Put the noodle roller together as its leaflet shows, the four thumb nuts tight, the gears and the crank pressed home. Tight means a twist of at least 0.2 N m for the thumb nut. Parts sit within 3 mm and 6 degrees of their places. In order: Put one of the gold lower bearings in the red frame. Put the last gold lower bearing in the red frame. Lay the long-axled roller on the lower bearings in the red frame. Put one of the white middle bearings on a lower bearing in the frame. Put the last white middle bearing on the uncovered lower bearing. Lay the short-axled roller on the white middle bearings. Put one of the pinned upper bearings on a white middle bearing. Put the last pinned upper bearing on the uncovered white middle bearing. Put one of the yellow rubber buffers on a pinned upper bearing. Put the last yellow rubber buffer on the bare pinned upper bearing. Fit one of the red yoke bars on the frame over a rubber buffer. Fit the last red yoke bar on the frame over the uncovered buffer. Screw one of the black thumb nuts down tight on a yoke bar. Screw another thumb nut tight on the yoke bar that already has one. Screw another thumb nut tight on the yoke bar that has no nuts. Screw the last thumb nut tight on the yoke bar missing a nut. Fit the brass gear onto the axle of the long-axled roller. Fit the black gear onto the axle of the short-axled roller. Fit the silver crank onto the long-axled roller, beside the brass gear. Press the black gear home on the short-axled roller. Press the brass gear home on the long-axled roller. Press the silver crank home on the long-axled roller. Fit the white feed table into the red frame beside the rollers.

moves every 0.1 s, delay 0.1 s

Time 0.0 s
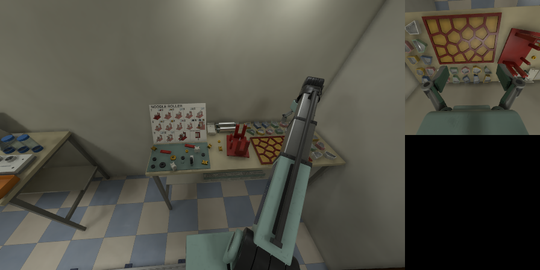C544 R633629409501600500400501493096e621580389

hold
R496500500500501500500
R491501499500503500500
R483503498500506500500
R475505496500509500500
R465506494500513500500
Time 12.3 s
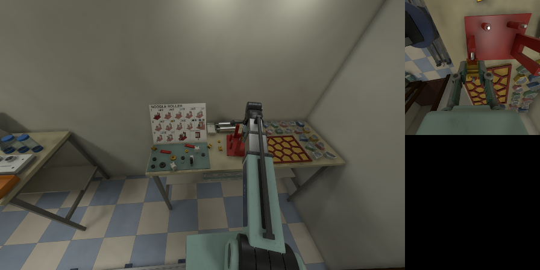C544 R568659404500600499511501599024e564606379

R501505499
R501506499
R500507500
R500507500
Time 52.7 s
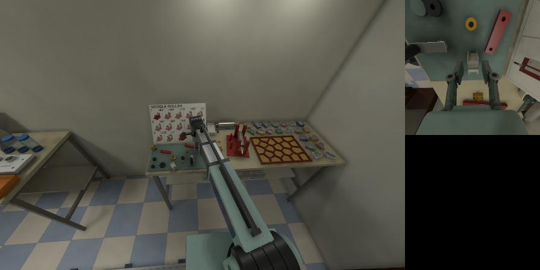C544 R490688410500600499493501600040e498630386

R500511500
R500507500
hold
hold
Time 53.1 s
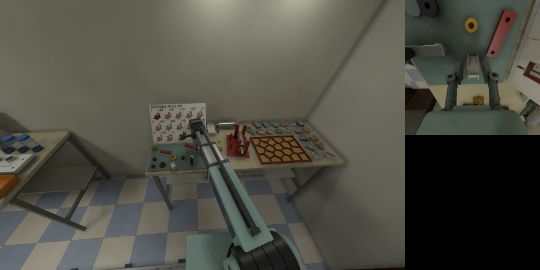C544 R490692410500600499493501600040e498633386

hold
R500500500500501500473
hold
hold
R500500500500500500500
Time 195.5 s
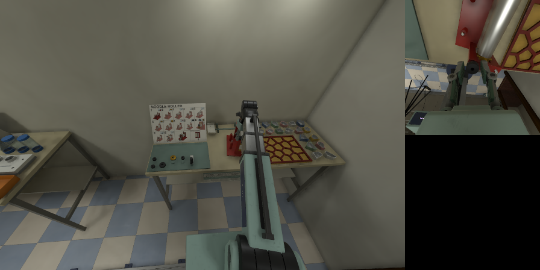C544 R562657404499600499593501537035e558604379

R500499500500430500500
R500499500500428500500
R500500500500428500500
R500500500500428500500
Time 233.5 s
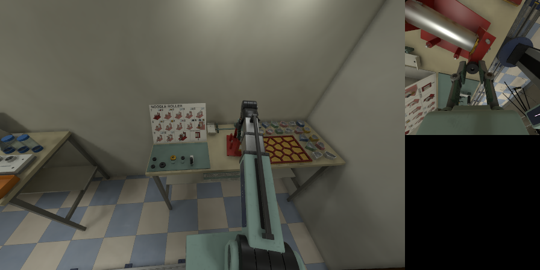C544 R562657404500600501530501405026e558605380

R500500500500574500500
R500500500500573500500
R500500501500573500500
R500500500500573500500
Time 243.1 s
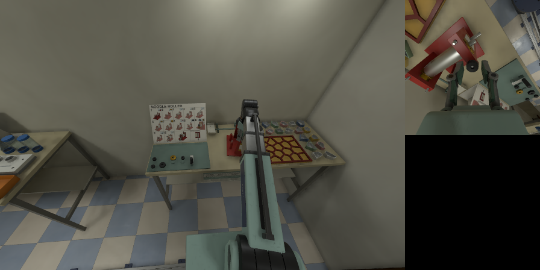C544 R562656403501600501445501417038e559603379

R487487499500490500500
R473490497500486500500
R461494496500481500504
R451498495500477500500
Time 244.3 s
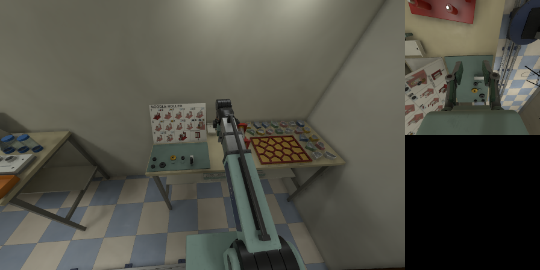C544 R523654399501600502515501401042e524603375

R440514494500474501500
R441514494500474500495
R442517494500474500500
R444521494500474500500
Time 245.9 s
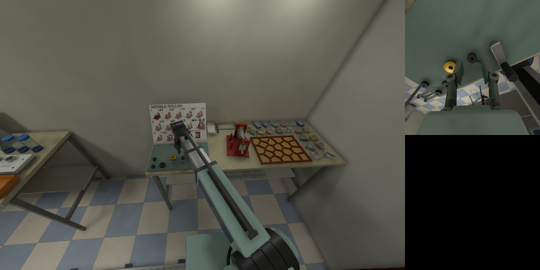C544 R466686393499600501590501457040e478629371

hold
hold
R500500500
hold
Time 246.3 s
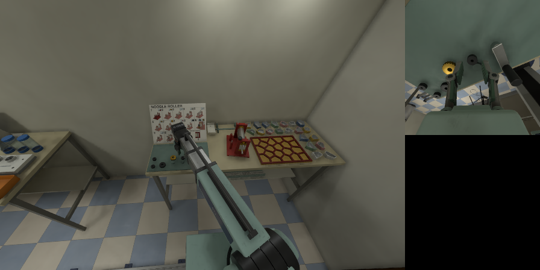C544 R466687393499600501590501457040e478630371

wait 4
R500503499
R499506499
R499511499
R498515500
R498517500
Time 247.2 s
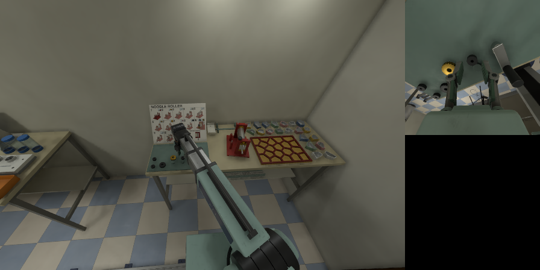C544 R466689393499600501590501457040e478631371

R499517500
R500514500
R500510500
R500506500
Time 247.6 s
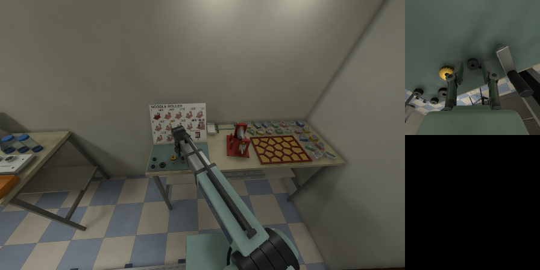C544 R466694393499600501590501457040e478636371

hold
hold
hold
R500501500500500500474
hold
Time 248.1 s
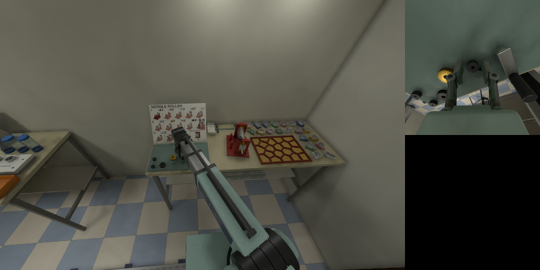C544 R466695393499600501590501457040e478636371

hold
R500500500
hold
hold
hold
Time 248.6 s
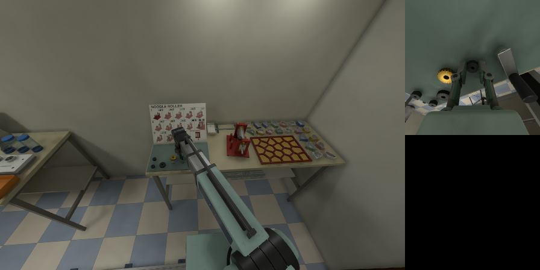C544 R466695393499600501590501457025e478637371

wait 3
R500493500
R499486500
R500475500
R501467500
R507458501
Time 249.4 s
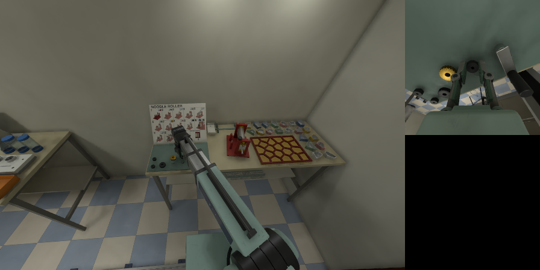C544 R466692393499600501590501457025e478634371

R515452502
R525449505
R533450508
R540455509
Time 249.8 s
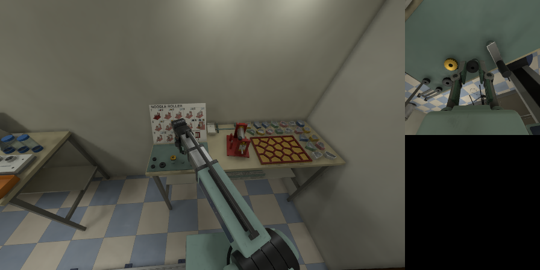C544 R469678393499600501590502457025e481622371

R544461508
R551468506
R556473504
R560477503
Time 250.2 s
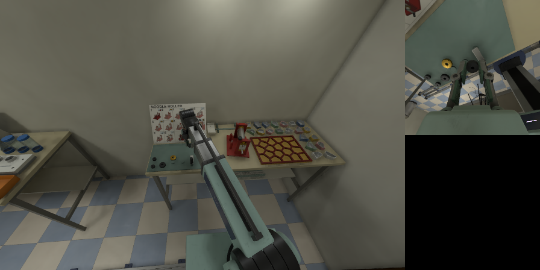C544 R482665396498600501590502457025e492611373

R561478504
R561479504
R561478505
R561479505
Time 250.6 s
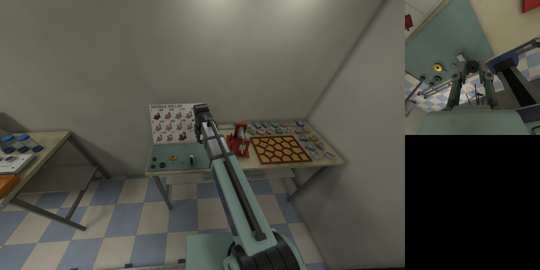C544 R501658397498600501590502457025e508605373

R561479506
R561480506
R561481505
R562484505
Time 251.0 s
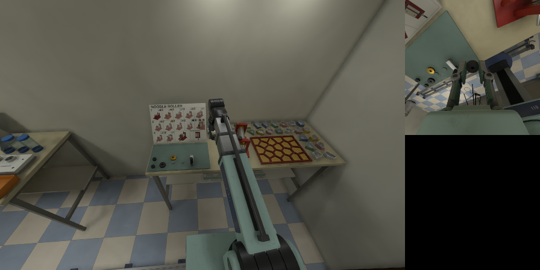C544 R520651399498600501590502457025e524600375

R562488504
R563494503
R563498502
R564500502
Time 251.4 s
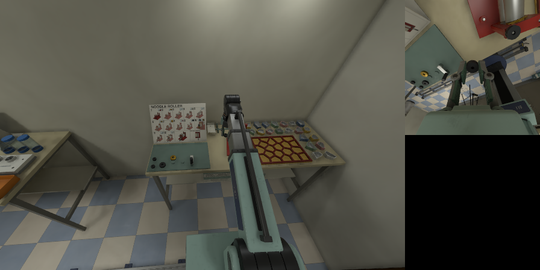C544 R539647400498600501590502457025e540596376

R564501502
R563501503
R561502503
R552503504
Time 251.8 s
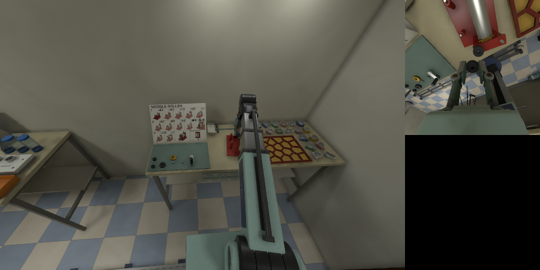C544 R561647401498600501590502457025e560596378

R542504503
R529506502
R519507501
R511508500
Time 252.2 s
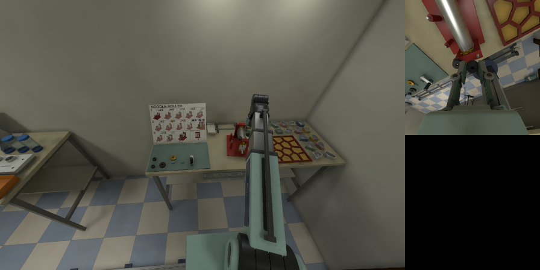C544 R574648402499600501590502457025e570597379

R506508500
R503508500
R501507500
R500505500
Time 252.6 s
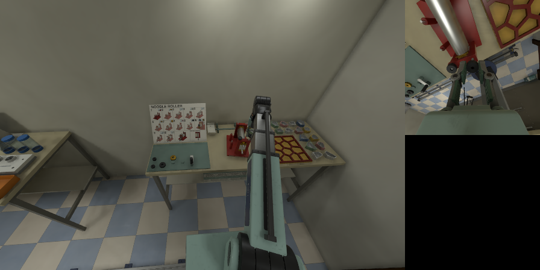C544 R577651402499600501590501457025e571599379

hold
hold
hold
hold
hold
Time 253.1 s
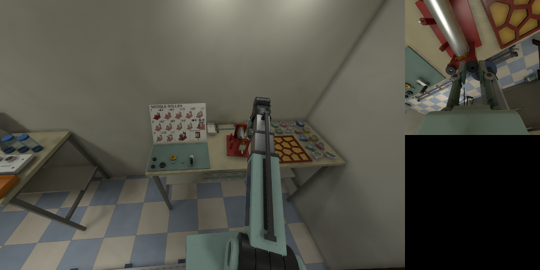C544 R577652402499600501590501457025e571600379

hold
R500500499
R500501499
hold
R500502499
R499502499
R499503499
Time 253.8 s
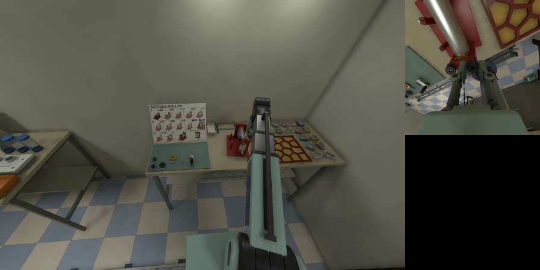C544 R577652402499600501590501457025e571600378

hold
R500502499
hold
hold
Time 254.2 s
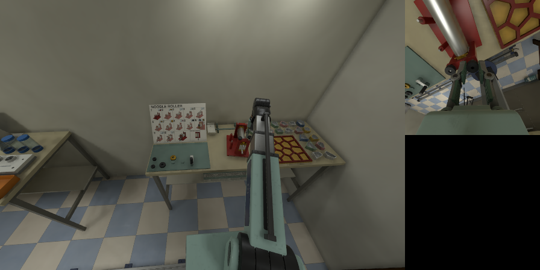C544 R576653402499600501590501457025e571601378

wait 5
R500500501
R499500502
hold
hold
R500500500
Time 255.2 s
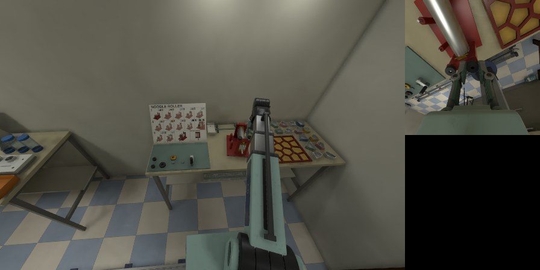C544 R576653402499600501590501457025e570601378

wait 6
R500501500
hold
hold
R500502500
hold
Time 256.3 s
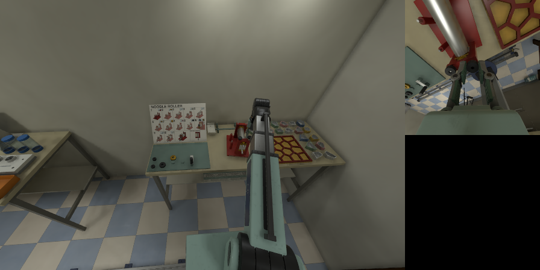C544 R576653402499600501590501457025e570601378

R500502500
R500502500
R500502500
R500502500
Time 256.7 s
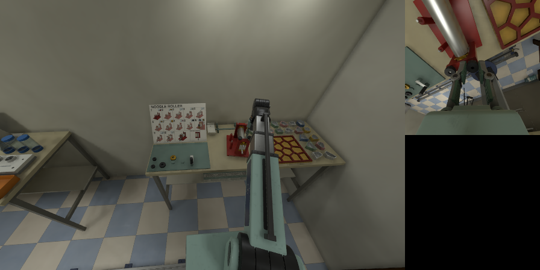C544 R576654402499600501590501457025e570602378

R500503500
R500503500
R500503500
R500503500
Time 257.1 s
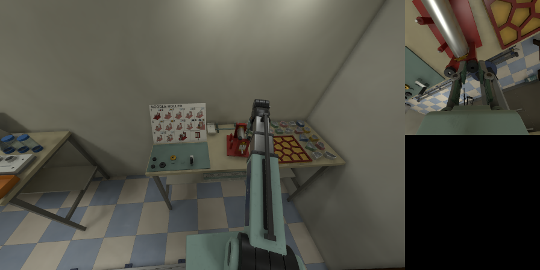C544 R576655402499600501590501457025e570602378

hold
R499502500
hold
R500501500
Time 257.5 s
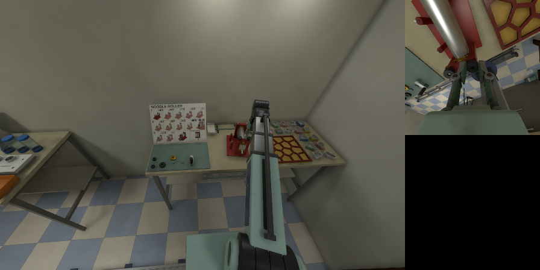C544 R576656402499600501590501457025e570603378

hold
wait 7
R500502500500510500500
R500502500500522500500
R499502500500539500500
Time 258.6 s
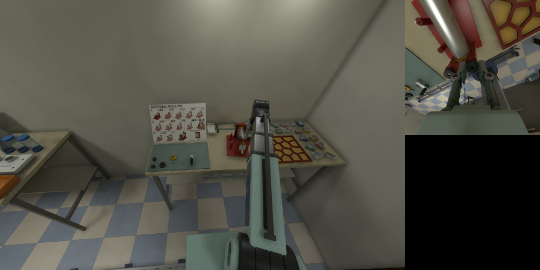C544 R576656402499600501587501450025e571603378

R499502500500552500500
R499502500500562500500
R499502500499566500500
R499502500499568500500
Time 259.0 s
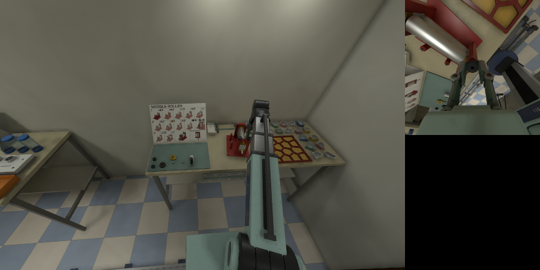C544 R576656402500600502552502415025e570603378

R499502500499568501500
R500502500500568501500
R500502500500568501500
R500502500500569501500
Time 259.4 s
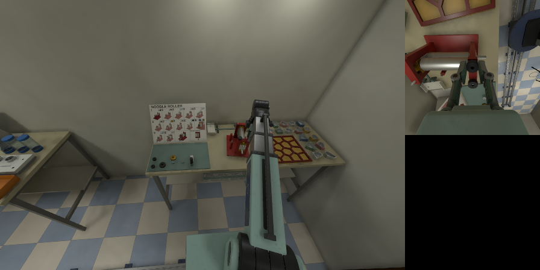C544 R576656402501600502474502403025e570603378

R500502500500569500500
R500502500500569500500
R500502500500568500500
R500502500500568501500
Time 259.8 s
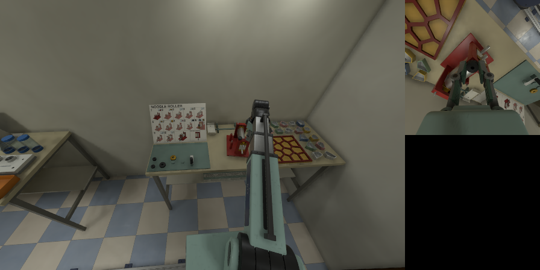C544 R576656402501600501422502438025e570603378

R500502500500568501500
R500502499500569501500
R500502499500569501500
R500502499500569501500
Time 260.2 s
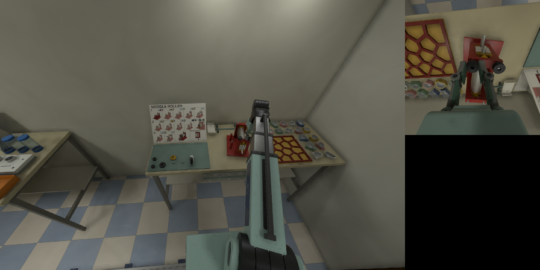C544 R576656403501600500401501515025e570603379

R499502500500568501500
R499502499500568501500
R499501499500568501500
R499501499500568500500
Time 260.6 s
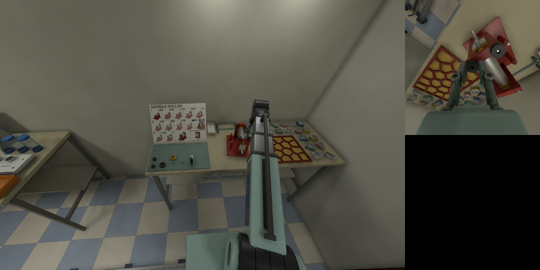C544 R576656403501600499429501570025e570603379

R499501499500569500500
R499501499500569500500
R499501499500569501500
R499501499500568501500
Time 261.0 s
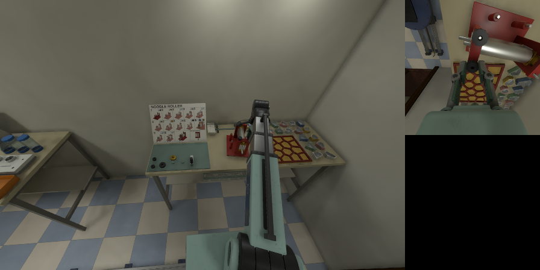C544 R576656403501600499494501600025e570603378

R499501499500568501500
R499501500500568500500
R499501500500568500500
R499501500500569500500
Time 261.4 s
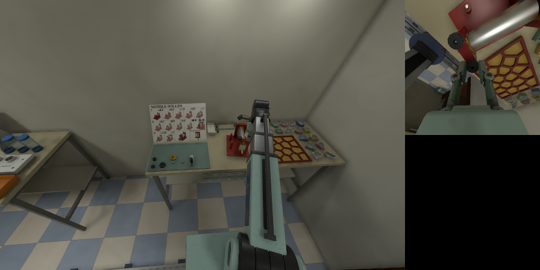C544 R576656403499600499562501579025e571603378

R499501500500567500500
R499501500500559500500
R499501500500546500500
R499501500501530500500
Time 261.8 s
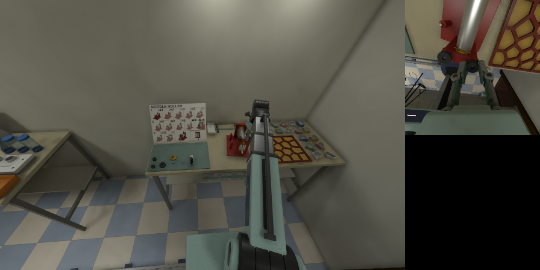C544 R576656402499600499598501522025e570603379

hold
hold
hold
R500501500500500500500
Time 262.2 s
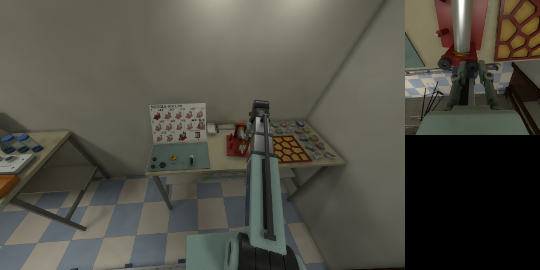C544 R576656402499600500600501502025e570603378

hold
hold
R500501500500499500515
R499501500500499500510
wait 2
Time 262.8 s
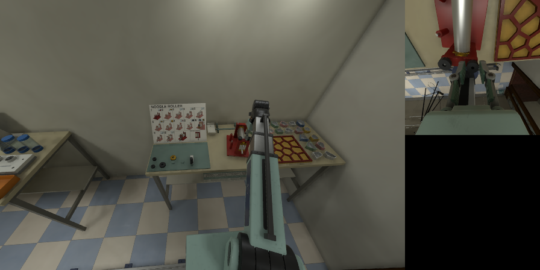C544 R576656402499600500600501502038e570603378

hold
hold
hold
hold
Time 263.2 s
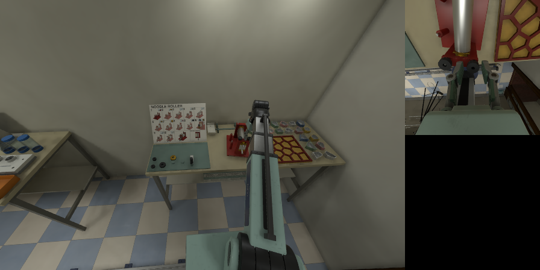C544 R576656402499600500600501503036e570604378

R501500500500499500500
R500500500500490500500
R500500500500477500500
R500500500500459500500
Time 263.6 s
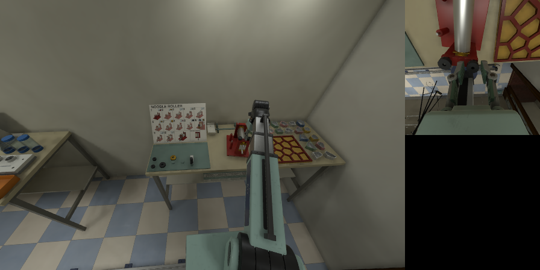C544 R576656402499600500600501507035e570603378

R500500500500444500500
R500500500500435500500
R500500500500430500500
R500500500500429500500
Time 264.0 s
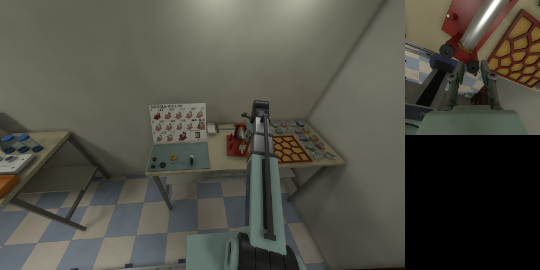C544 R576656402499600500580501560035e570603378

R500500500500428500500
R500500500500428500500
R500500500500428500500
R500500500500428500500
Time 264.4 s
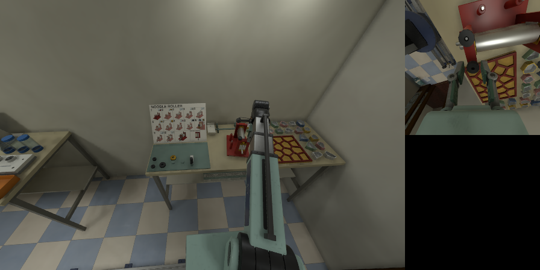C544 R576656403500600499506501600035e570603378

R500500500500428500500
R500500500500428500500
R500500500500428500500
R500500500500428499500
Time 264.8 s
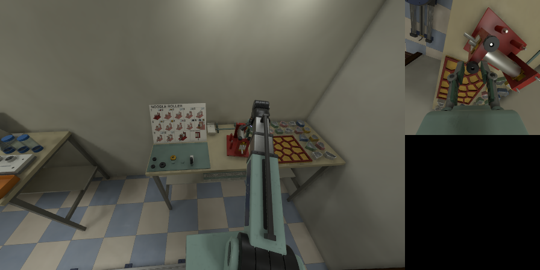C544 R576656402500600499442501581035e571603378

R500500500500427499500
R500500501500427499500
R500500501500427500500
R500501501500428500500
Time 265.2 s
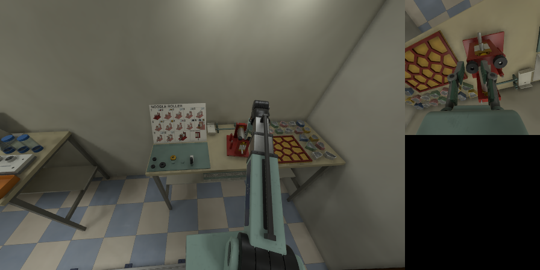C544 R576656402502600500400501507035e570603378

R500501500500428500500
R500500500500428500500
R500500500500428500500
R500500500500428500500
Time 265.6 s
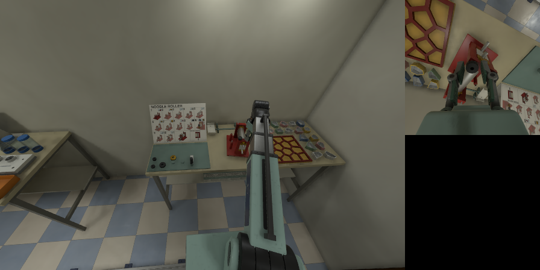C544 R576656402501600501418501443035e571604378

R500500500500428499500
R500500500500428499500
R500500500500428499500
R500500500500428500500
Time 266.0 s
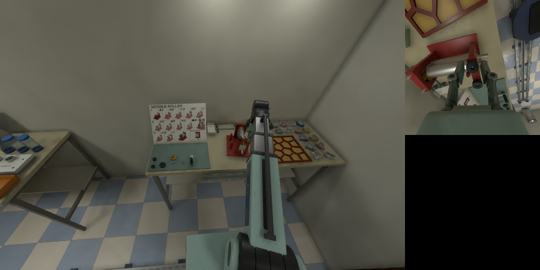C544 R576656402500600502490502401035e570604378

R500499500500428500500
R500500500500427500500
R500500501500429500500
R500500501500438500500
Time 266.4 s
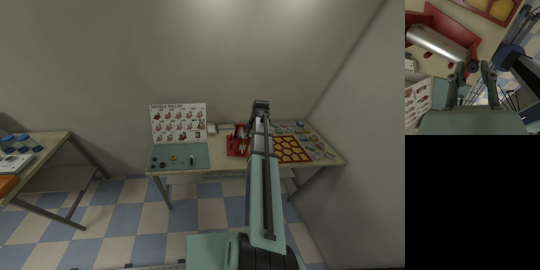C544 R576656402499600501555501416035e570603378

R500500501500451500500
R500500500500469500500
R500500500500483500500
hold
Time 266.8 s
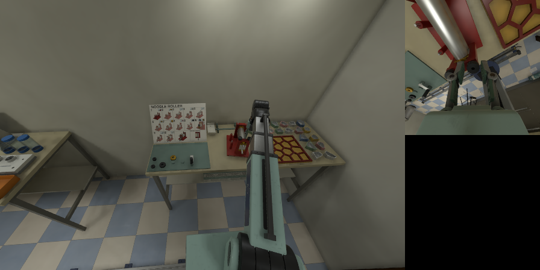C544 R576656402499600501589501454035e571603379

R500500500500498500478
hold
hold
hold
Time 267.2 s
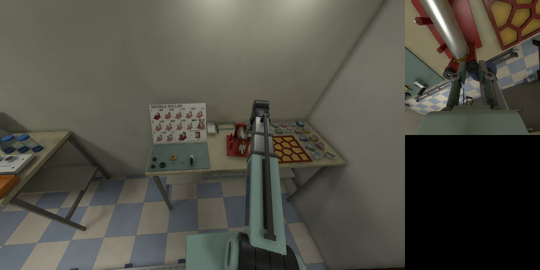C544 R576656402499600501590501457026e571603379

R500500500500502500500
R500500500500511500500
R500500500500523500500
R500500500500541500500
